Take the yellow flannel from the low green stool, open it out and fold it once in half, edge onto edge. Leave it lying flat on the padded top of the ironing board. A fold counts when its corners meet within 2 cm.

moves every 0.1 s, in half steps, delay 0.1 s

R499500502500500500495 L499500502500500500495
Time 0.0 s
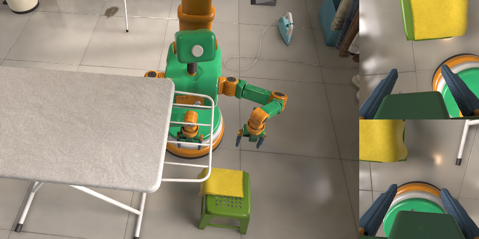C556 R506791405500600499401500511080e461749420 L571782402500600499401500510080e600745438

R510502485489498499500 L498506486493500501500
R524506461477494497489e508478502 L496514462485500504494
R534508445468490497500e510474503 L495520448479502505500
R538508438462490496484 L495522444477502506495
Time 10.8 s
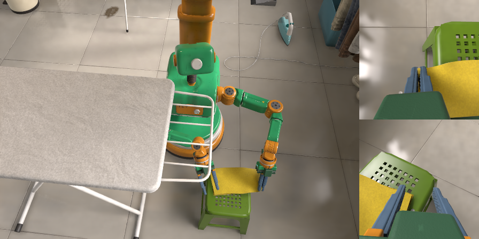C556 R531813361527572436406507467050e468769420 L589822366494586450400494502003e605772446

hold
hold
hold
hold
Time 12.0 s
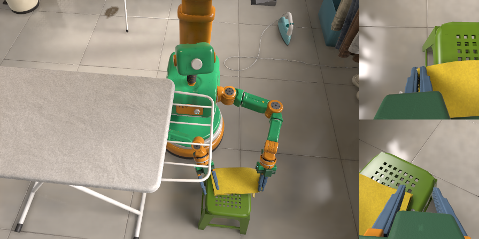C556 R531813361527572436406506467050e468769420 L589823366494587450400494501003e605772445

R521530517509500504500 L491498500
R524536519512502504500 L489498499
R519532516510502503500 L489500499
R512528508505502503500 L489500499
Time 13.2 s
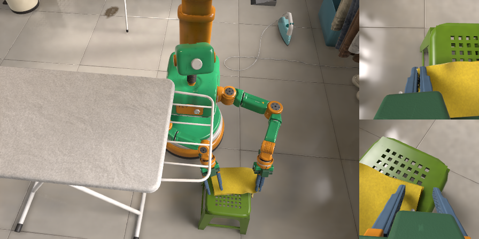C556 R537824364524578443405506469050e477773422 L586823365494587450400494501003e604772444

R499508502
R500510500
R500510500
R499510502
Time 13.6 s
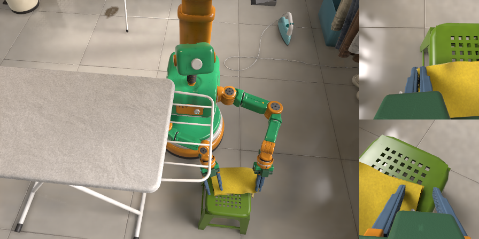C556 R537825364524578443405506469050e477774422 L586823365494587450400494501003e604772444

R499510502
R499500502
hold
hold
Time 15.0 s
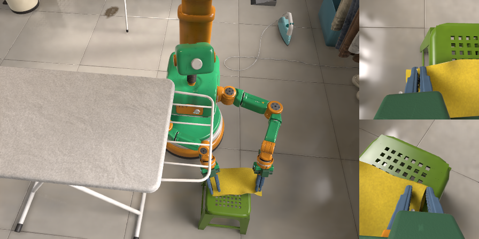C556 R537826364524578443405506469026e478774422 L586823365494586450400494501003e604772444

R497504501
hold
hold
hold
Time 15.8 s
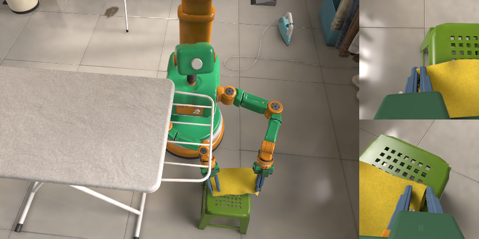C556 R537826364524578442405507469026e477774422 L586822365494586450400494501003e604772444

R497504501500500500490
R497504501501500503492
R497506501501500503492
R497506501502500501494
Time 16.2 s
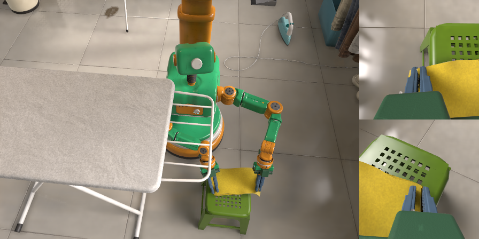C556 R537826364524578442405506469012e477774422 L586822365494586450400494501003e604772444

R497504501500500500494
hold
hold
hold
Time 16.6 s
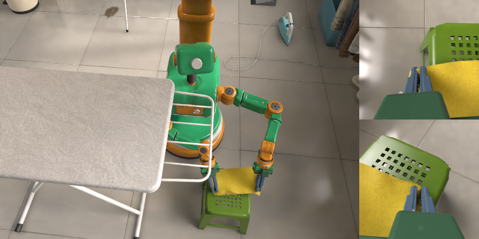C556 R537825364524578442405507469008e477774422 L586822365494586450400494501003e604772444

R497506501
hold
hold
hold
R499502502502500501497
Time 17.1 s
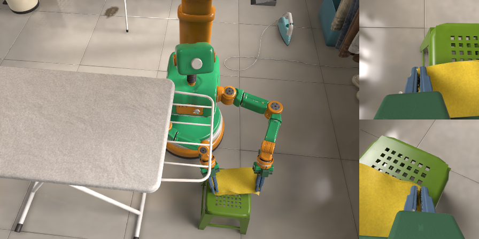C556 R537825364524578442405507469007e477774422 L586822365494586450400494501003e604772444

hold
R497504501
R496502500
R496502498501500503497
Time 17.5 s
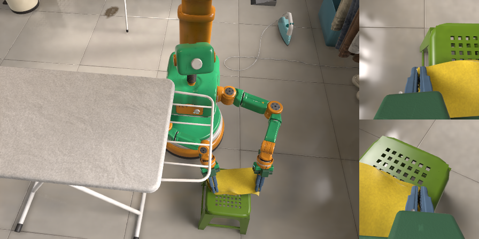C556 R537825364524578442405507469004e477774422 L586823365494586450400493501003e604772444

hold
hold
R496504500500500500500
hold
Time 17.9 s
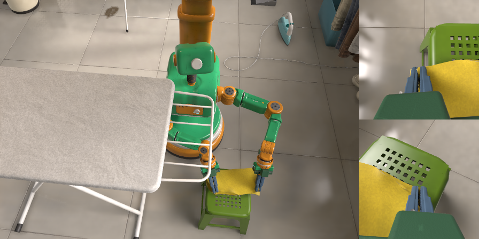C556 R537825364524578443405506469003e478774422 L586822365494586450400493501003e604772444

hold
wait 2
R497502501 L502498501
R497496501e502496501 L502494501e500494500
R496488500e502488501 L502484501e500486500
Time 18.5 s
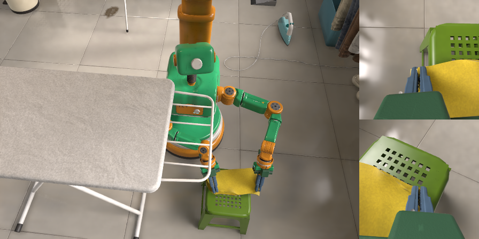C556 R537825364524578443405507469003e477774422 L586822365494586450400493501003e604772444

R496478500e500478500 L500474500e500476500
R496468500e502468501 L500466500e500468500
R497460501e502460501 L502460501e500460500
R497452501e502452501 L501452503e500450500
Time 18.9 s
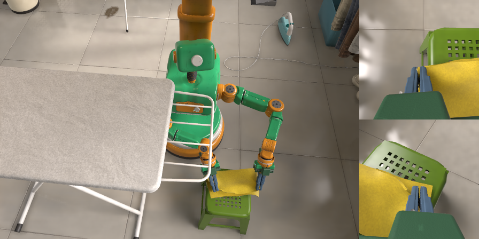C556 R537819364524578443405507469003e477769422 L586817365494586450400493501003e604767444

R497446501e502448501 L501446503e500448500
R497438501e500444500 L502438501e499448497
R497440501e500446500 L502438501e499450497
R496446500e500450500 L500446500e499452497
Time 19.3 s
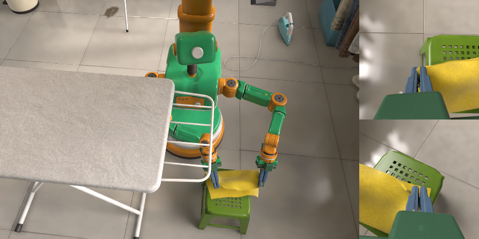C556 R537808364524578443405507469003e477759422 L586805365494586450400493501003e604757444

R496454500e502456501 L500454500e498454499
R496450500e502452501 L502452501e500454500
R497450501e502452501 L501452503e500454500
R497452501e502452501 L501452503e500454500
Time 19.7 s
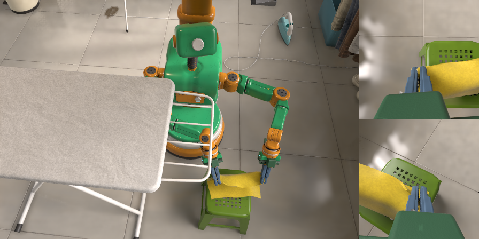C556 R537797364524578443405507469003e477748422 L586795365494586450400493501003e604747444

R497452501e502454501 L502450501e499452497
R496452500e502454501 L502452501e499452497
R496450500e500452500 L502450501e499452497
R496454500e502456501 L500454500e500456500
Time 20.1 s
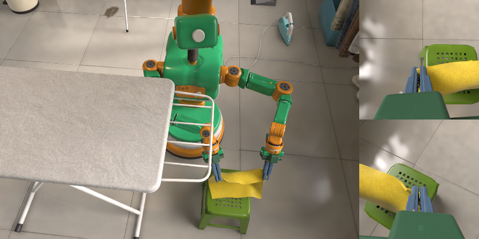C556 R537788364524578443405507469003e477738422 L586785365494587450400493501003e604737444

R497454501e502456501 L501456503e500456500
R497454501e502456501 L501454503e500454500
R496452500e502454501 L502450501e498454499
R496454500e500454500 L502454501e499454497
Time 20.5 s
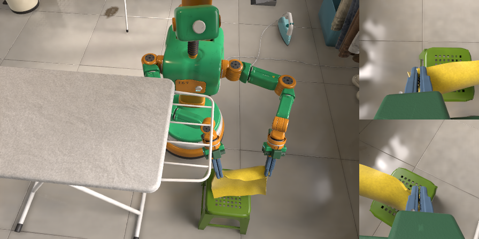C556 R537778364524578443405507469003e477729422 L586775365494586450400493501003e604727444

R496454500e502454501 L500456500e499456497
R496456503e502458501 L501456503e500458500
R496456503e502458501 L501454503e500456500
R496454500e502454501 L501452503e498454499
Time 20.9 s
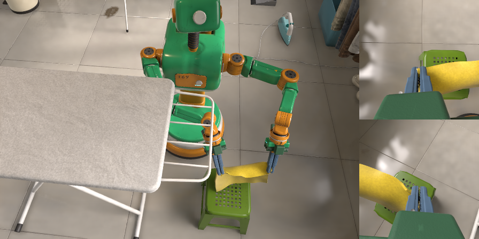C556 R537769364524578443405507469003e477719422 L586766365494586450400493501003e604718444

R496452500e502452501 L500452500e499452497
R497452501e502454501 L502452501e499452497
R497454501e502458501 L502454501e500456500
R496458500e502460501 L501460503e500462500
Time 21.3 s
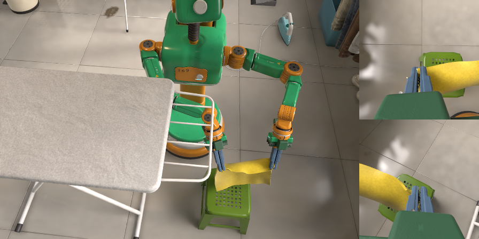C556 R537759364524578443405507469003e477710422 L586756365494586450400493501003e604708444

R495464502e500464500 L499466502e498464499
R496472503e502468501 L501472503e498464499
R496482503e504478502 L501480503e498474499
hold
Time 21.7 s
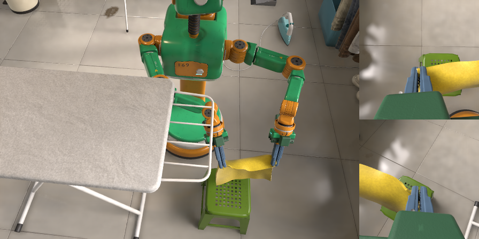C556 R537752364524578443405507469003e477702422 L586750365494586450400493501003e604700444

hold
R496498500
hold
hold
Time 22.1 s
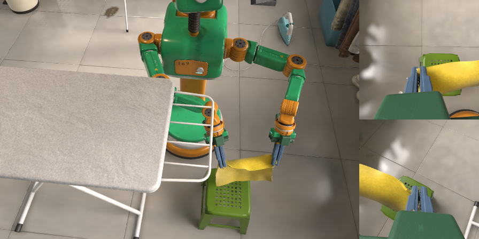C556 R537752364524578443405507469003e477701422 L586749365494586450400493501003e604699444

hold
hold
hold
hold
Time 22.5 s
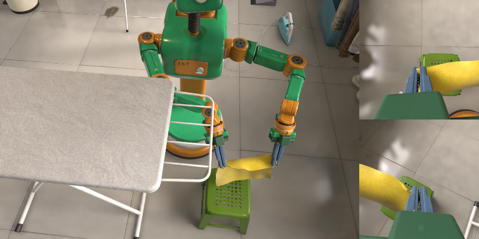C556 R537752364524578443405507469003e477701422 L586749365494586450400493501003e604699444

hold
hold
hold
hold
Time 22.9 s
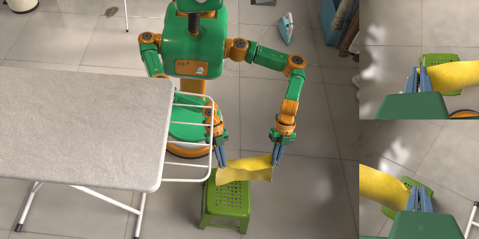C556 R537752364524578443405507469003e477701422 L586749365494586450400493501003e604699444

hold
hold
hold
hold
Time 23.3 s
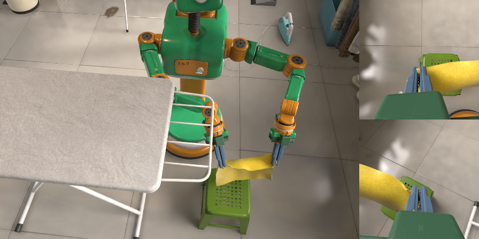C556 R537752364524578443405507469003e477701422 L586749365494586450400493501003e604699444

hold
hold
hold
hold
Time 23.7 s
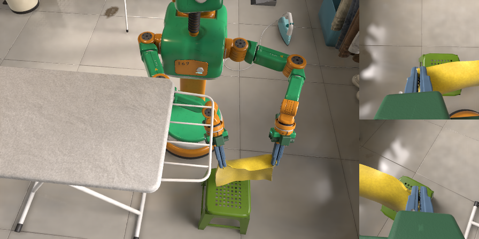C556 R537752364524578443405507469003e477701422 L586749365494586450400493501003e604699444

hold
hold
hold
hold
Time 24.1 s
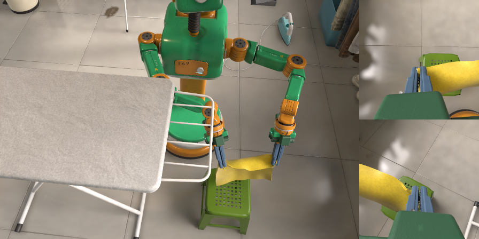C556 R537752364524578443405507469003e477701422 L586749365494586450400493501003e604699444

hold
hold
hold
hold
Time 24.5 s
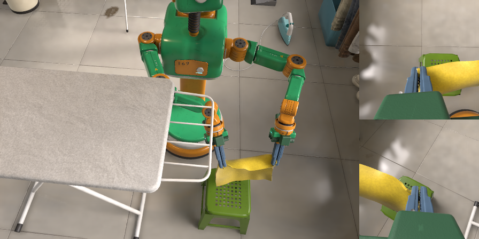C556 R537752364524578443405507469003e477701422 L586749365494586450400493501003e604699444

hold
R462508528504508504500 L464512518504510497500
R427518553510514507500 L428524536506520492500
R410524564513518509500 L410530546509524491500
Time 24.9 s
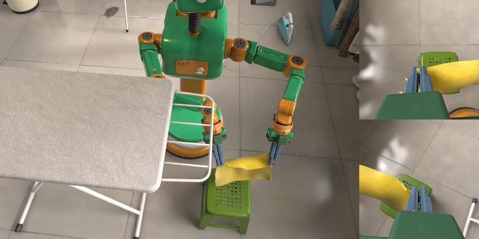C556 R533753367521579443404506472003e475700421 L581751367493587452400495505003e604699444

R407524565514520512500 L409530548510524494500
R408526563514518512500 L409532548510524494500
R408526563515516510500 L411532549510520494500
R407526561515512510500 L410530551512516495500e476508459
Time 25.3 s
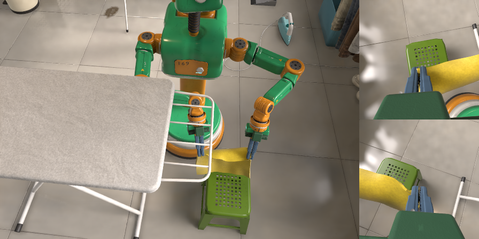C556 R515758380511585448401503484003e460700420 L563758376491590458402500521003e602701441

R405528560516508508500 L409530553511512496500
R406530558517506506500 L411530554511508496500
R406530558518504504500 L410530555513504497500
R406530558518502504500 L410530555513502497500
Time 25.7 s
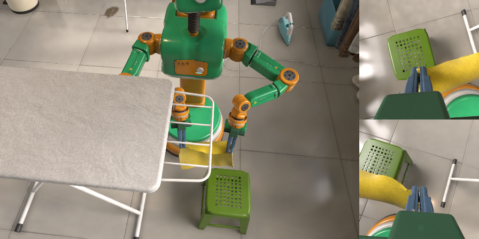C556 R496764392506590456401501489003e445701423 L544764387491593465404501526003e596703431

R404530557518502504500 L410530555511502496500
R405530555518502504500 L411528556511502496500e420524449
R407528556517502506500 L411526556511502496500e415522455
R410524555515500505500 L412524555510502498500e411524464
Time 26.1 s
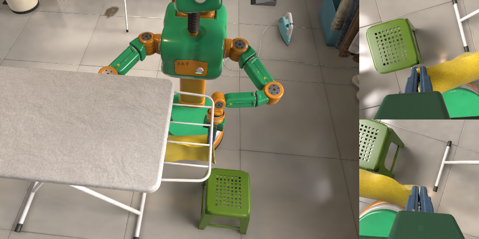C556 R477770402505594466401501489003e428701432 L525770397493596472404501527003e582709420

R412520555513500504500 L413520553507502499500e410526475
R414514551510502503500 L416516552505502498500e408522483
R415510549508502502500 L419512551504502500500
R418510548507500504500 L419510549504502500500
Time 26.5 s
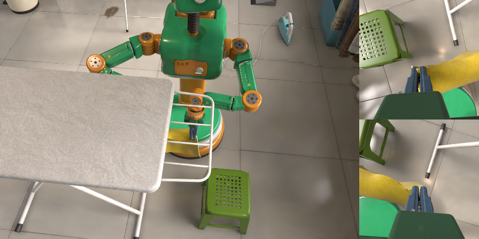C556 R459774413504596473401501489003e415701448 L507774408495597477404501527003e563714414

R418510548507500504500 L419510549
R419508546507500504500 L419508551502502501500
R425506543505500503500 L426506546502502501500
R453504528 L453504530
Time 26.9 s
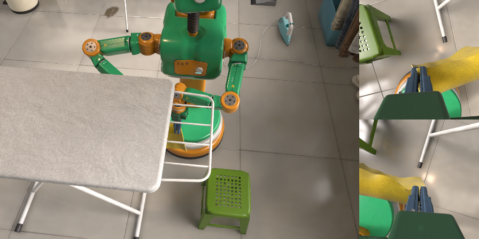C556 R442776423504597478401501489003e408700469 L490776418495598479404501527003e544717415

L482502513
hold
R500498500501500503500
hold
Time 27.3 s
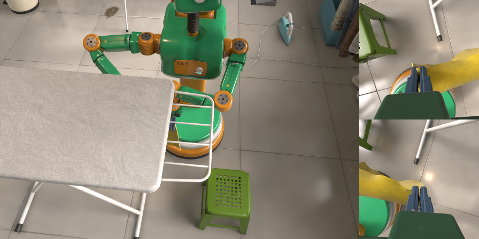C556 R438776425502598479401500489003e408700476 L485777420495598480404500527003e537718417

hold
hold
hold
R500494500 L504494502
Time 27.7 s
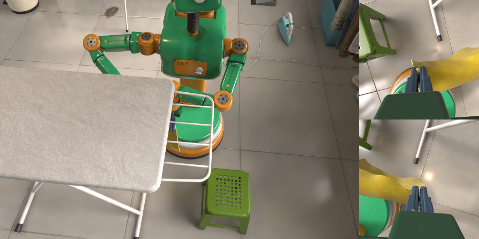C556 R438776425502598479401500489003e408700476 L485776420495598480404500527003e537718417

R500486500e499488497 L504486502e499482497
R503480499e500478496 L503480499e501474498
R502474501e500470496 L503474499e500470500
R500468500e501466498 L504468502e500468500
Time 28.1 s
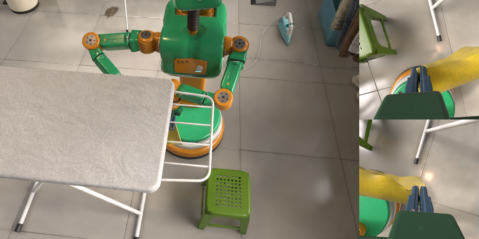C556 R438773425502598479401500489003e408698476 L485773420495598480404500527003e537715417

R500460500e501462498 L504462502e500460500
R502454501e501458498 L504456502e500456500
R502448501e500456500 L502450501e498452499
R500448500e499456502 L502448501e499452497
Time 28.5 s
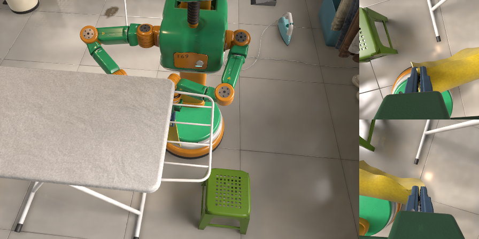C556 R438764425502598479401500489003e408690476 L485765420495598480404500527003e537708417

R500450500e500456500 L503450499e501454498
R502454501e500456500 L504454500e500456500
R502456501e499456497 L504456502e500456500
R500456500e499458497 L504458502e500456500
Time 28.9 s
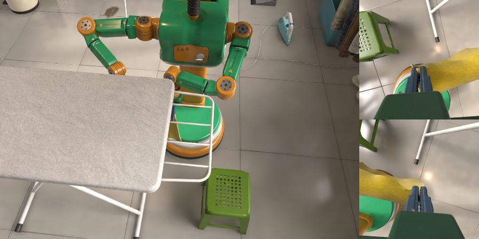C556 R438754425502598479401500489003e408681477 L485754420495598480404500527003e537698417

R500456500e499458497 L504458502e500456500
R502460501e499458497 L504460502e500458500
R503458499e499458497 L504458502e500458500
R503458499e499458497 L504458500e500458500
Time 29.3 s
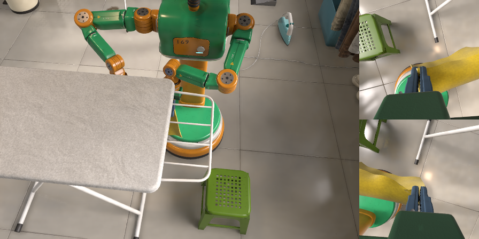C556 R438745425502598479401500489003e408672477 L485746420495598480404500527003e537689417

R500456500e501458498 L504456500e500458500
R500456500e500456500 L504458502e500456500
R502456501e499456497 L504460502e500456500
R502456501e499456497 L502456501e500456500
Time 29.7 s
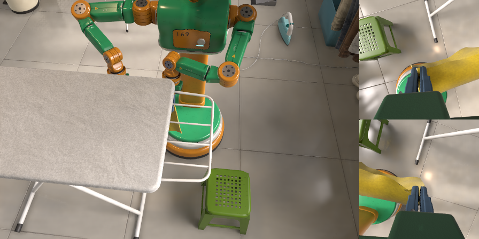C556 R438736425502598479401500489003e408663477 L485737420495598480404500527003e537680417

R503454499e499456497 L504456502e500456500
R500458500e499458497 L504458502e500458500
R500458500e499458497 L504460500e500458500
R502454501e500458500 L504454500e500456500
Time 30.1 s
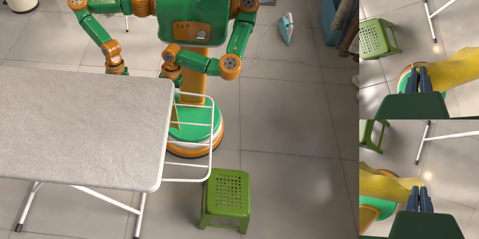C556 R437727425502598479401500489003e408654477 L485728420494598480404500527003e537671417

R502458501e499458497 L504458502e500458500
R502458501e499458497 L504458502e500456500
R502456501e499456497 L504458502e500456500
R502454501e501456498 L504456502e500456500
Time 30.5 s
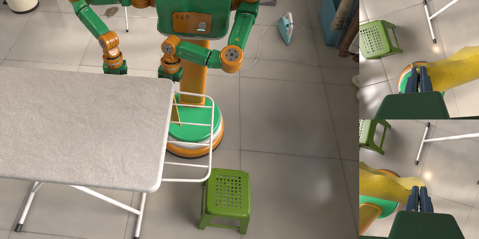C556 R438718425502598479401500489003e408645477 L485719420495598480404500527003e537662417

R502456501e499456497 L504458502e500456500
R502456501e499456497 L504456502e500456500
R500454500e501456498 L504454502e500454500
R501456498e499456497 L504456502e500456500
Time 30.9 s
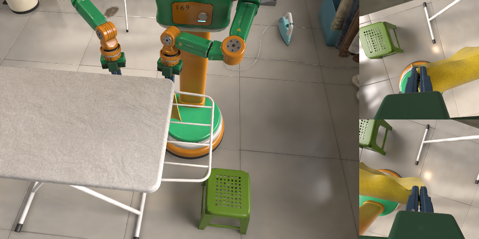C556 R438709425502598479401500489003e408635477 L485709420494598480404500527003e537653417

R502458501e499458497 L504458502e500456500
R502456501e499458497 L504458500e500456500
R502456501e501458498 L504458500e500456500
R502454501e499456497 L504456502e500456500
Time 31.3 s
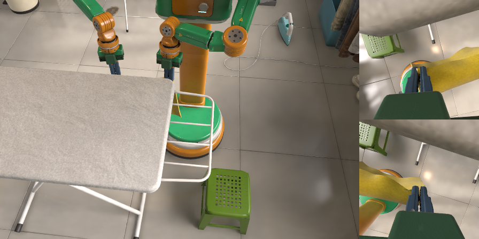C556 R437700425502598479401500489003e408626477 L485700420495598480404500527003e537644417

R502454501e499456497 L504456502e500456500
R502454501e499456497 L504456502e500456500
R502458501e499456497 L504458502e500456500
R502456501e499456497 L504456502e500456500
